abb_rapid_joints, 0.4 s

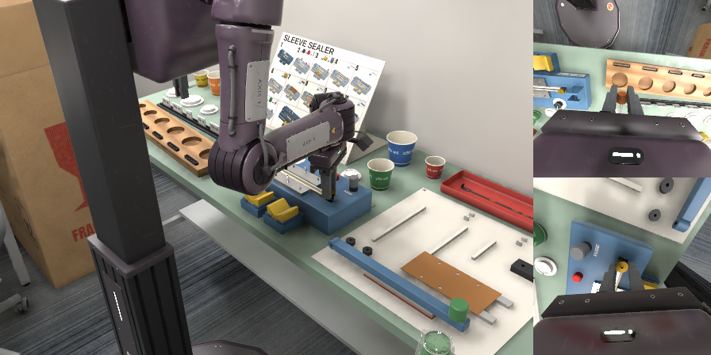R joints -18 6 -7 105 -47 -85 -55, 324 -157 82, 0 -1 -100, -94 -35 0, 21. L joints 56 87 -86 138 -70 -23 134, 248 295 230, 0 0 -100, 5 100 0, 17. Torso joints 948. Base. Camera -479 -870 779, 56 65 -52, 73 -68 -6
T_ROB_R: MoveAbsJ [-17.7,6.5,-6.8,105.1,-46.9,-85.1,-55.5], vmax, fine, tool0;
T_ROB_R: g_MoveTo 20.9;
T_ROB_L: MoveAbsJ [56.3,87.2,-86.4,138.3,-70.0,-22.9,133.8], vmax, fine, tool0;
T_ROB_L: g_MoveTo 16.7;
Set_torso [947.6];
Set_base [0.0,0.0,0.0];

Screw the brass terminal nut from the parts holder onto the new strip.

T_ROB_R: MoveAbsJ [-19.5,5.8,-8.6,106.3,-30.1,-85.7,-35.0], vmax, fine, tool0;
T_ROB_R: g_MoveTo 0.0;
T_ROB_L: MoveAbsJ [56.4,87.1,-86.4,138.3,-70.1,-22.9,133.8], vmax, fine, tool0;
T_ROB_L: g_MoveTo 0.0;
